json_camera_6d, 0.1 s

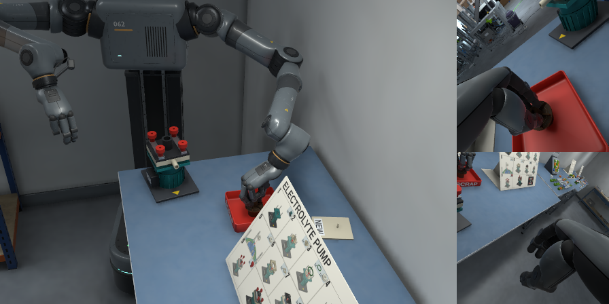R -450 -51 1476, -2 81 59, 53 50 -68, 36, tips 17 21 124, 26 73 124, 6 73 125, -13 41 66. L 75 137 1553, -2 81 58, 93 -20 30, 11, tips 16 -32 124, 24 -57 125, 6 -61 125, -14 -43 56. Base. Camera 1066, 2 -82 -58
{"right": {"position": [-0.450, -0.051, 1.476], "rotation": [0.849, -0.298, 0.437, 0.529, 0.504, -0.683], "gripper": 0.036, "thumb": [0.017, 0.021, 0.124], "index": [0.026, 0.073, 0.124], "middle": [0.006, 0.073, 0.125], "ring": [-0.013, 0.041, 0.066]}, "left": {"position": [0.075, 0.137, 1.553], "rotation": [-0.361, -0.546, 0.756, 0.932, -0.198, 0.302], "gripper": 0.011, "thumb": [0.016, -0.032, 0.124], "index": [0.024, -0.057, 0.125], "middle": [0.006, -0.061, 0.125], "ring": [-0.014, -0.043, 0.056]}, "base": [0.000, 0.000, 0.000]}

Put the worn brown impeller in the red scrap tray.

{"right": {"position": [-0.450, -0.051, 1.475], "rotation": [0.848, -0.298, 0.437, 0.529, 0.504, -0.683], "gripper": 0.036, "thumb": [0.017, 0.021, 0.124], "index": [0.026, 0.073, 0.125], "middle": [0.006, 0.073, 0.125], "ring": [-0.013, 0.041, 0.066]}, "left": {"position": [0.075, 0.137, 1.553], "rotation": [-0.385, -0.541, 0.748, 0.923, -0.212, 0.322], "gripper": 0.015, "thumb": [0.016, -0.030, 0.124], "index": [0.024, -0.060, 0.125], "middle": [0.006, -0.062, 0.125], "ring": [-0.013, -0.043, 0.056]}, "base": [0.000, 0.000, 0.000]}
